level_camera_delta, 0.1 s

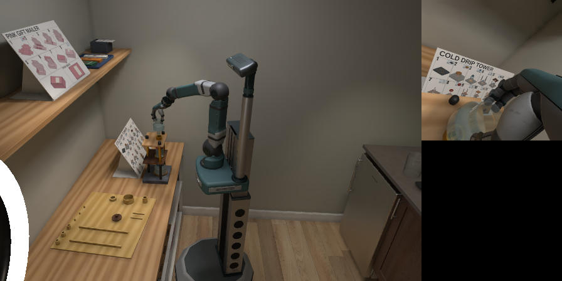R -296 825 1814, -1 100 0, -78 -1 63, 44, tips 16 17 125, 24 75 125, 7 76 125. Base. Camera 1252, 2 47 88, 100 -4 0

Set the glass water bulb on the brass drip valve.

R498502501500500500485t502524495i498488498m500488497 B500500500
